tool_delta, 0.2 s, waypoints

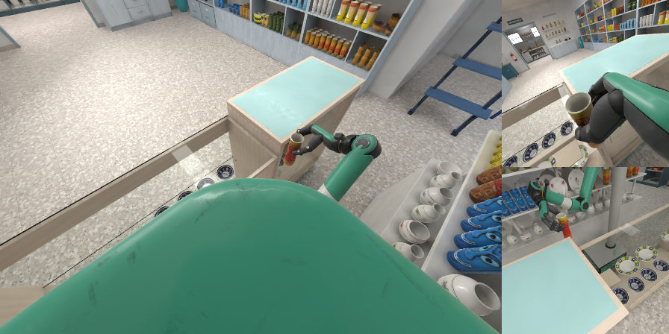R 194 571 476, -74 67 2, 2 0 100, 47, tips 21 17 153, 30 84 154, 6 85 155. Camera 1135, 0 85 53, 100 0 0

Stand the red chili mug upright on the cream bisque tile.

R476482542502500499485t502534493i500480494m501487496
